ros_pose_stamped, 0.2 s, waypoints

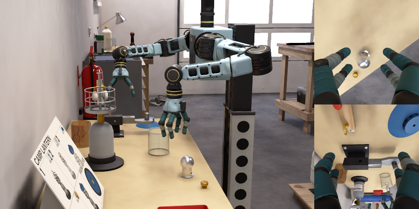R 461 -210 177, -1 42 -91, -100 -4 0, 112, tips 19 -66 131, 19 66 131, -19 66 131, -19 -66 131. L 236 439 155, 0 2 -100, -69 -73 -1, 58, tips 19 37 131, 19 -37 131, -19 -37 131, -19 36 131. Base. Camera 369 1998 614, -4 -97 -22, -100 4 0
right_pose: {position: {x: 0.4609, y: -0.2099, z: 0.1775}, orientation: {x: -0.703, y: 0.678, z: 0.155, w: 0.151}}
right_gripper: {position: 0.1117}
right_thumb: {thumb_x: 0.0186, thumb_y: -0.0659, thumb_z: 0.1311}
right_index: {index_x: 0.0186, index_y: 0.0657, index_z: 0.1312}
right_middle: {middle_x: -0.0186, middle_y: 0.0657, middle_z: 0.1312}
right_ring: {ring_x: -0.0186, ring_y: -0.0657, ring_z: 0.1312}
left_pose: {position: {x: 0.2360, y: 0.4395, z: 0.1553}, orientation: {x: -0.929, y: 0.369, z: 0.004, w: 0.007}}
left_gripper: {position: 0.0581}
left_thumb: {thumb_x: 0.0187, thumb_y: 0.0372, thumb_z: 0.1307}
left_index: {index_x: 0.0186, index_y: -0.0370, index_z: 0.1311}
left_middle: {middle_x: -0.0186, middle_y: -0.0369, middle_z: 0.1312}
left_ring: {ring_x: -0.0186, ring_y: 0.0365, ring_z: 0.1308}
base: {forward: 0.0000, left: 0.0000, turn_left: 0.000}

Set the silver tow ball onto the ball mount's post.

right_pose: {position: {x: 0.4610, y: -0.2101, z: 0.1773}, orientation: {x: -0.703, y: 0.678, z: 0.155, w: 0.151}}
left_pose: {position: {x: 0.2103, y: 0.4736, z: 0.1469}, orientation: {x: -0.959, y: 0.283, z: 0.001, w: 0.004}}
left_gripper: {position: 0.0582}
left_thumb: {thumb_x: 0.0187, thumb_y: 0.0380, thumb_z: 0.1306}
left_index: {index_x: 0.0186, index_y: -0.0378, index_z: 0.1310}
left_middle: {middle_x: -0.0186, middle_y: -0.0377, middle_z: 0.1310}
left_ring: {ring_x: -0.0186, ring_y: 0.0368, ring_z: 0.1308}
